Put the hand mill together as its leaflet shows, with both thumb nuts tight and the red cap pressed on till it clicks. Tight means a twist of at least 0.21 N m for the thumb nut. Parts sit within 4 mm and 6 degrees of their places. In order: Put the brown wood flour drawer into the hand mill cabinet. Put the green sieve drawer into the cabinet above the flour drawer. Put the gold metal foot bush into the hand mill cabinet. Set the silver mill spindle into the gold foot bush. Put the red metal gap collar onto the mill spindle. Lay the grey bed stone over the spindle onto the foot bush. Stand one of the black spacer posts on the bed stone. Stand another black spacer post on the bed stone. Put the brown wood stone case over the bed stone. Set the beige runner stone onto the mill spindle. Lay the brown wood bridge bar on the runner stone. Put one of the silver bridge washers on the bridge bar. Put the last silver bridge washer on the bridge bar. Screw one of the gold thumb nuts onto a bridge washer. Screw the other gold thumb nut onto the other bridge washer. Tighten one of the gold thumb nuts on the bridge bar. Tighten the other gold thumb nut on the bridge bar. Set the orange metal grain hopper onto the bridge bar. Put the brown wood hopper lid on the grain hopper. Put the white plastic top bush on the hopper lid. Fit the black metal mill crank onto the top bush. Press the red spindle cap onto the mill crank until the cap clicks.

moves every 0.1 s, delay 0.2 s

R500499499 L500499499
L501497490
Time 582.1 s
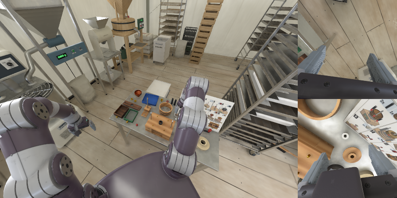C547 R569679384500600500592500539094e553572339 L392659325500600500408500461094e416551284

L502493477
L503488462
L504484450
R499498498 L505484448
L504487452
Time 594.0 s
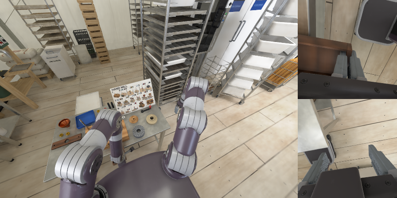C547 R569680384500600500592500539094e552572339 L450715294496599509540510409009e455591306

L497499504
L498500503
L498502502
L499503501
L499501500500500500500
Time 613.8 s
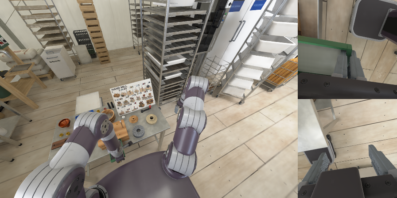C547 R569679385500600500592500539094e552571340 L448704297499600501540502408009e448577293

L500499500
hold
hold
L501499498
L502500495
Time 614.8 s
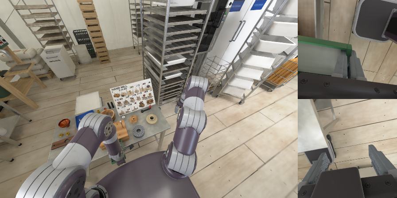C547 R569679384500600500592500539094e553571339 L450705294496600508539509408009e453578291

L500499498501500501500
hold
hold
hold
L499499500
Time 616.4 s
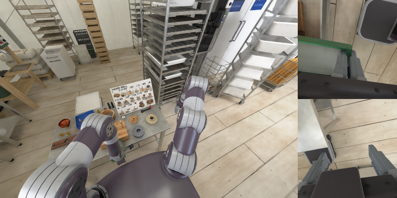C547 R569679384500600500592500539094e553571339 L449706297494599511540512409009e452580293

L499496502497500499500
L499495501497501498500
L499495501497501498500
L499495502497501499500
L499495502497501499500
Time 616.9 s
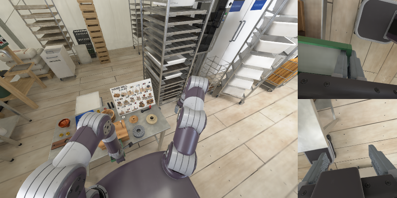C547 R569679384500600500592500539094e553571339 L448705297497600506541507409009e450578293

L499495502497501499500
L498495503498501499500
L497495504498501499500
L497496504
L498497504499500499500
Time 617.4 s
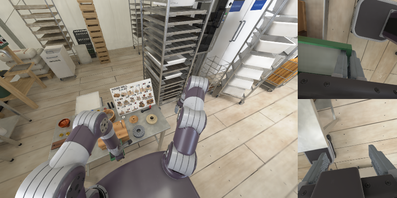C547 R569679384500600500592500539094e553571339 L447702299499600500541500409009e447575293

L498498503
L499499500500501500500
hold
hold
L496500506
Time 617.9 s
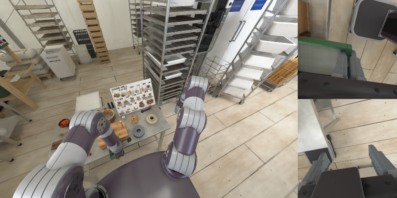C547 R569679384500600500592500539094e553571339 L447701301500600498541498409009e446575293

L493500515
Re500500499 L491500520e493500525
L490500522
L490500523
L490499523
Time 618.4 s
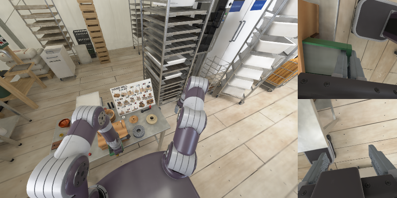C547 R569680384500600500592500539094e553572339 L443702309500600498541498409009e443576301

L491498521
L493499519
L496499512
hold
L500498502
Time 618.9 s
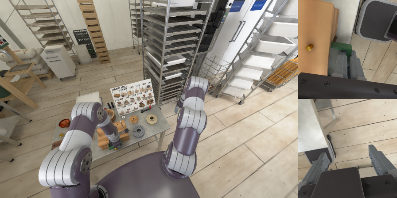C547 R569680384500600500592500539094e553572339 L439702318500600498541498409009e440577305

hold
L500499499500500500500
hold
hold
hold
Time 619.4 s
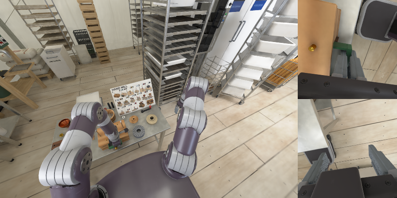C547 R569680384500600500592500539094e553572339 L439702318500600498541498409009e440577305

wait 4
L500499499500500500515
L500499499500500500513
hold
hold
hold
L499495499
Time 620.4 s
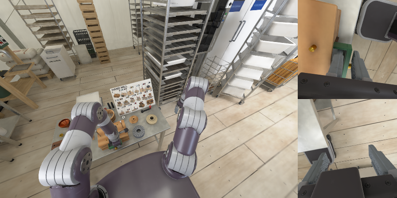C547 R569680384500600500592500539094e553572339 L439702318500600498541498409022e439577305

L499488500501501500500
L500483501
L500481499500500500500
L500485495
L500491489500500500478
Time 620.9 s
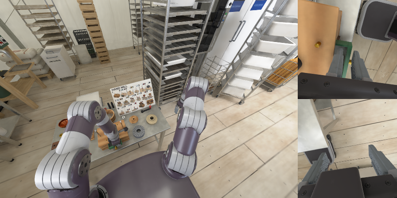C547 R569680384500600500592500539094e553572339 L439696319500600499540499408022e440571302

L499497480501500500500
L497500471
L495504471501500500500
L494508476
L495514486500501500500
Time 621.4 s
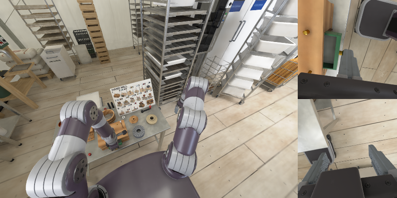C547 R569680384500600500592500539094e553572339 L438694310500600500540500408000e439568299

L497519494
L498517500
L498510503
L497504507
L495500510
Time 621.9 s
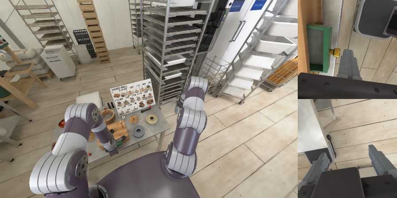C547 R569680384500600500592500539094e553572339 L437703306500600500539500408000e437576302

L494499512
Re500501502 L494498513e497501497
L495498511e498501498
Le499501500
hold
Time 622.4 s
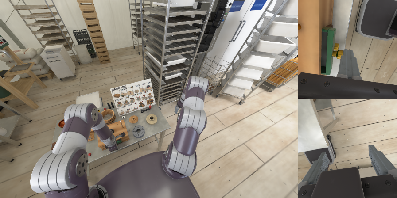C547 R569680384500600500592500539094e553572339 L434702312500600500539500408000e435576302

hold
hold
L499500500
L498500501
L498500503
L498499503
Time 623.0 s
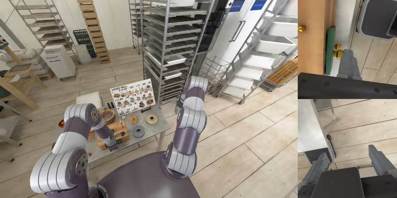C547 R569680384500600500592500539094e553572339 L434703313500600500539500408000e435576302

L497499503
L497499503
Re500501501 L497500504e499502497
L497500505
L499500499
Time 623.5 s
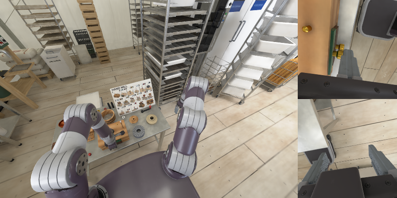C547 R569680384500600500592500539094e553572340 L433703315500600499539499408000e434577302

hold
hold
hold
hold
hold
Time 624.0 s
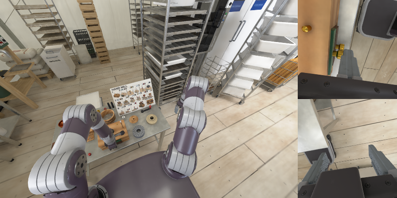C547 R569680384500600500592500539094e553571339 L433702314500600500539500408000e434577301

L499488491
L496476483501501500500
L484465479500505500500
L471458479500508500500
L462453479500511500500
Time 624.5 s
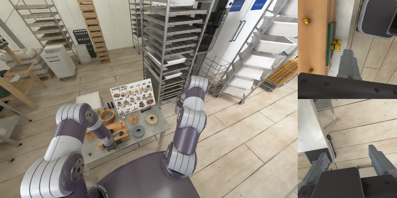C547 R569680384500600500592500539094e553571339 L430694309500600501536501407000e432568295

L457450479499513500500
L455447478499514500500
L456448477499513501500
L459450477499512501500
L463454479498510501500
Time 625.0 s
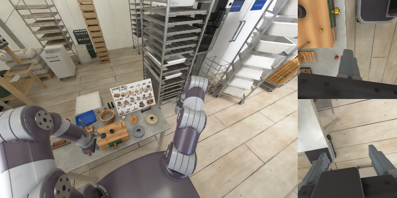C547 R569680384500600500592500539094e553572339 L409667299500600502515502401000e424547272

L471463484
L479474490498502500500
L488486494
hold
L499499498
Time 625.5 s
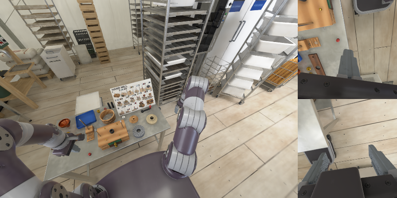C547 R569680385500600500592500539094e553572340 L396650293500600501505501400000e425539259

hold
hold
hold
R500497499e500498500 L499497499e499497501
R500491499e500492500 L499492499e499491501
R500483499e500484500 L500484499e500484500
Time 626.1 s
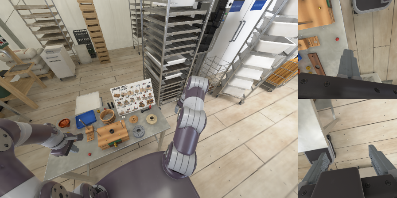C547 R569680384500600500592500539094e553571340 L395650292500600500505500400000e425539259

R499476498e499479499 L500477498e502479499
R499473498e499477498 L500474498e503477497
R500475499e499478499 L500476498e501479499
R500479499e500480501 L500480499e499480501
R500479499e500480501 L499480499e499480501
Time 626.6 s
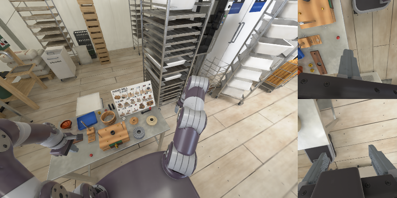C547 R569678384500600500592500539094e553569339 L395648292500600500505500400000e426537258

R499479499e500480500 L499479499e500479500
R499480498e500481500 L500480499e500480500
R500482498e500482501 L500483498e499481502
R500487499e501487503 L500488498e497484504
hold
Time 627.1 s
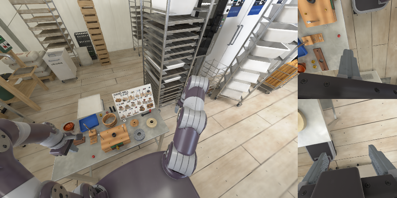C547 R569678384500600500592500539094e553571339 L395649292500600500505500400000e426539258

hold
hold
hold
hold
B500502498
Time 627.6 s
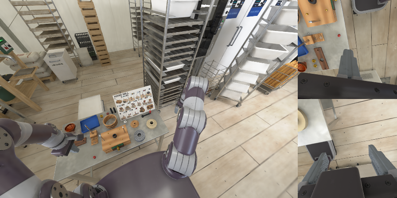C547 R569680384500600500592500539094e553572339 L395650292500600500505500400000e425539259

B502507490
B504514479
B506523467
B508531456
B510538446
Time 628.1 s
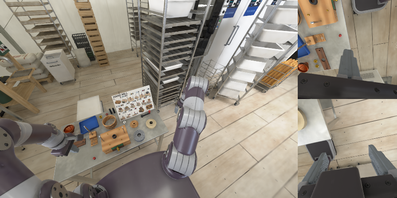C547 R568680384500600500592500539094e551572338 L395650292500600500505500400000e422539260

B512542439
B514548431
L500500500 B515551426
B516553422
B517554420
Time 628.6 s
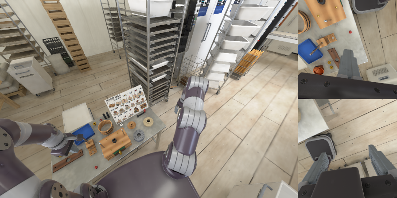C547 R569680385500600500592500539094e552572340 L395650293500600500505500400000e424539260

B517555420
B516552424
B515550427
B513545434
B511541441
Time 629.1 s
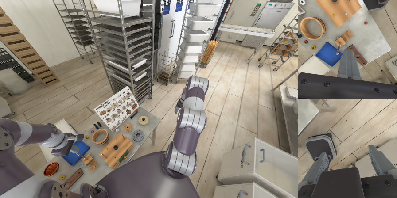C547 R569680385500600500592500539094e553572338 L396651293500600500505500400000e423539261

B510535450
B508527460
B505519472
B502512483
hold
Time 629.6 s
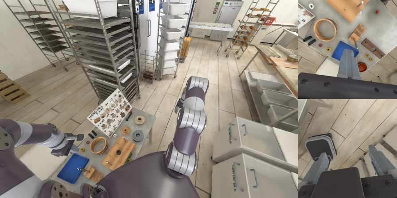C547 R570679385500600500592500539094e554572340 L396651293500600500505500400000e426539260

hold
hold
hold
hold
hold
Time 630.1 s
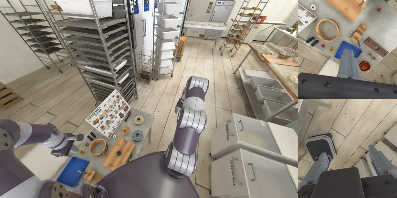C547 R569680384500600500592500539094e552572340 L395650292500600500505500400000e424539259

hold
hold
hold
hold
L492513503500498500540
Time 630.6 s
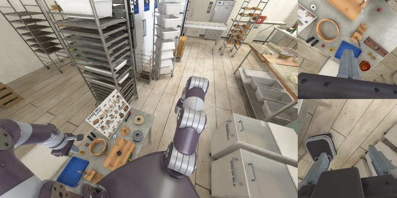C547 R569680384500600500592500539094e553572340 L395650292500600500505500400000e425539259

L483527507500496500540
L474540511500493500528
L470548514500490500500
L467552514501487501500
L466552513501486501500
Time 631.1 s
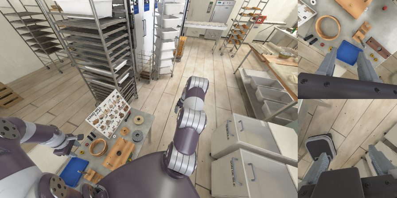C547 R569680385500600500592500539094e553572340 L388663296501600499513499401047e411550271

L467552513501486501500
L468553515501486501500
L467553515501485502500
L467552515501485502500
L468552515501486501500
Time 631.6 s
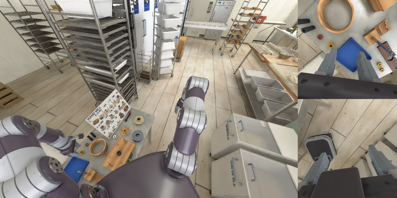C547 R569680384500600500592500539094e553572339 L371692304501600499538499407047e393576283

L469551514501488501500
L472548512501490502500
L476543510501492502500
L484535506501494501500
L491525503
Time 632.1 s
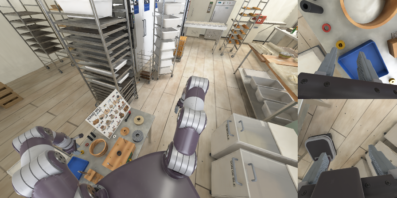C547 R569680384500600500592500539094e553572339 L355719312501600499557499418047e384606287

L496513502
L499504500
hold
hold
L501507498
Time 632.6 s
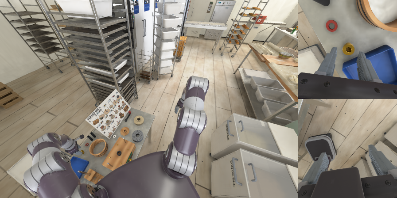C547 R569680384500600500592500539094e553572339 L351728313501600500560499420047e383614287

L502516497
L501518497
L500514498
L500507499
hold
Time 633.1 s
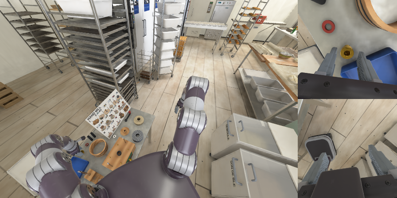C547 R569680384500600500592500539094e553572339 L352734313501600500560499420047e383621287

hold
L500499499500500501460
L500500499500500501460
L500500499500500500470
hold
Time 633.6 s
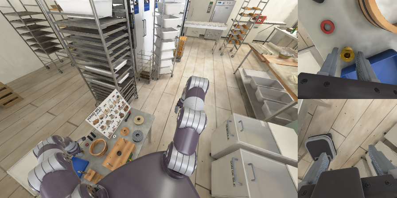C547 R569680384500600500592500539094e553572339 L351735313500600500560500420030e383621287

hold
hold
L501485499
L502470499500499500500
L507459500500498500500
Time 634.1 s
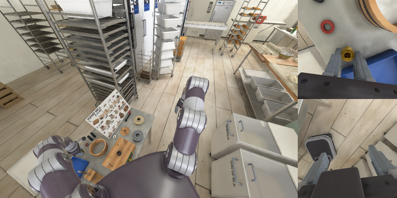C547 R569680384500600500592500539094e553572339 L352733313500600500560500420030e383619287

L515457498500497500500
L526458496500497499500
L537463495500497499500
L549471495500496499500
L557478495499495499500
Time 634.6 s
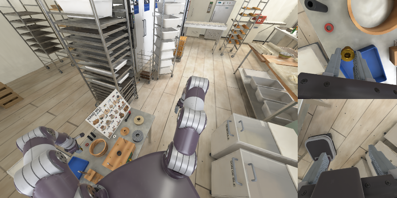C547 R569680384500600500592500539094e553572339 L360714312499600501564501423030e386599288

L561484494499494499500
L562488493500494499500
L562490494500495499500
L562492495500495499500
L562493495500495499500
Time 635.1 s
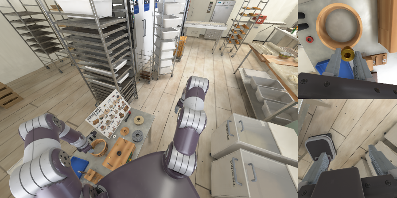C547 R569680384500600500592500539094e553572339 L393705309499600500571501430030e405580293

L563492494500495499500
Re500501500 L563492494500495499500e545489514
Re500501499 L561493494499495499500e546491517
Re500501499 L551496495e543496512
L542500496500498499500
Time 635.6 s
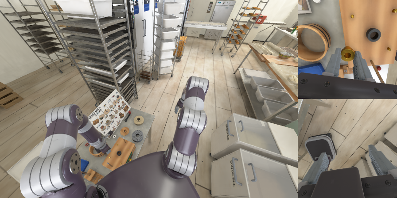C547 R569680384500600500592500539094e553572339 L423702307499600501577501436030e422575299

L526507497501498499500
L513513497
L504510498
hold
hold
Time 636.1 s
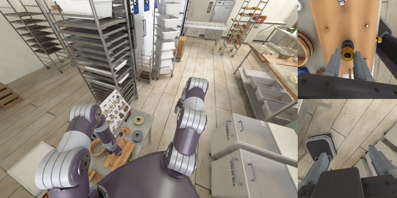C547 R569681384500600500592500539094e552573339 L438706306500600500579500439030e438579304

L500499499
hold
hold
hold
L499500498
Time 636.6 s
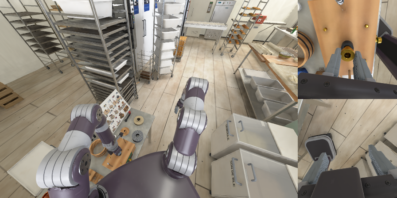C547 R569681384500600500592500539094e553573339 L438706306500600500579500439030e438579304

L499502498
L500504498
L500504499
L500505499
L500505499
L500506499
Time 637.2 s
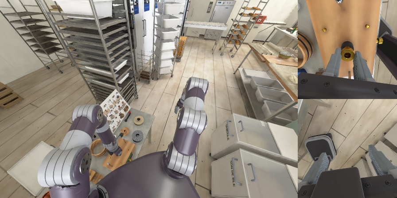C547 R569681384500600500592500539094e553573339 L438708306500600500579500439030e438581305

L500505499
L499505499
L499505499
L500504499
L500504500
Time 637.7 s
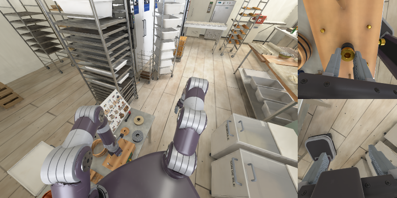C547 R569681384500600500592500539094e553573339 L438711306500600500579500439030e438584306

L500505500
L500504499
L500499499
hold
hold
